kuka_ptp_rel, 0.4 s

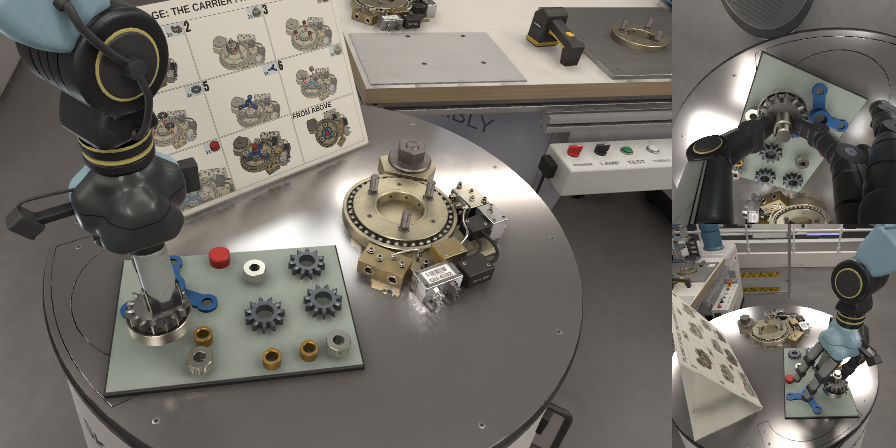R joints -38 12 8 134 -3 34 -67, 373 316 108, 1 1 -100, -42 91 0, 18, tips 0 -23 175, 30 105 172, 0 18 178, -30 105 172. Torso joints 624. Base. Camera 508 -99 584, 10 73 -67, 99 -8 7

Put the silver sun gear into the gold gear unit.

PTP_REL {A1 -0.59, A2 4.32, A3 -1.94, A4 -9.12, A5 0.85, A6 4.62, A7 -2.21}
GRIP(3.2)
SET_index({index_x 0.0, index_y -4.1, index_z 2.4})
SET_ring({ring_x 0.0, ring_y -4.1, ring_z 2.4})
